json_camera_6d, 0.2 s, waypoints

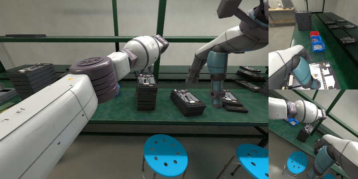R 205 -3 331, 0 88 47, 2 -47 88, 119, tips 21 -13 152, 30 130 154, 6 130 155. L 66 -115 811, 19 56 81, 96 -26 -4, 53, tips 21 -7 153, 22 -108 155, 9 -54 93. Camera 507, 0 -88 -47
{"right": {"position": [0.205, -0.003, 0.331], "rotation": [-1.000, -0.010, 0.019, 0.021, -0.467, 0.884], "gripper": 0.119, "thumb": [0.021, -0.013, 0.152], "index": [0.030, 0.130, 0.154], "middle": [0.006, 0.130, 0.155]}, "left": {"position": [0.066, -0.115, 0.811], "rotation": [-0.187, -0.790, 0.584, 0.965, -0.260, -0.043], "gripper": 0.053, "thumb": [0.021, -0.007, 0.153], "index": [0.022, -0.108, 0.155], "middle": [0.009, -0.054, 0.093]}}

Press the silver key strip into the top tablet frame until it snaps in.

{"right": {"position": [0.205, -0.003, 0.331], "rotation": [-1.000, -0.010, 0.020, 0.022, -0.467, 0.884], "gripper": 0.119, "thumb": [0.021, -0.013, 0.152], "index": [0.030, 0.130, 0.154], "middle": [0.006, 0.130, 0.155]}, "left": {"position": [0.065, -0.115, 0.812], "rotation": [-0.187, -0.787, 0.588, 0.964, -0.261, -0.042], "gripper": 0.053, "thumb": [0.021, -0.009, 0.153], "index": [0.022, -0.106, 0.155], "middle": [0.009, -0.055, 0.092]}}
